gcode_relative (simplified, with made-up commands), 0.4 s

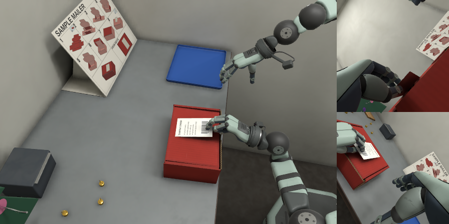R 545 -174 929, 8 2 -100, 96 26 8, 81, tips 13 -11 103, 18 88 105, 3 90 105, -11 90 102. L 610 -12 861, 87 -2 -49, -49 3 -87, 0, tips 12 -35 103, 20 -45 104, 4 -44 104, -9 -36 47. Base. Camera 634 539 1504, 13 -67 -73, -98 -21 2

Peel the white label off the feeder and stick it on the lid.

T1 G91 G1 X5.9 Y3.9 Z0.1 A0.1 B-0.2 C0.8 S80.6
T1 M100 (thumb) -0.1 1.0 0.7
T1 M100 (index) -0.1 -2.8 0.5
T1 M100 (middle) 0.1 -2.2 0.0
T1 M100 (ring) 0.0 -0.9 0.1
T2 G91 G1 X-0.4 Y0.0 Z-1.3
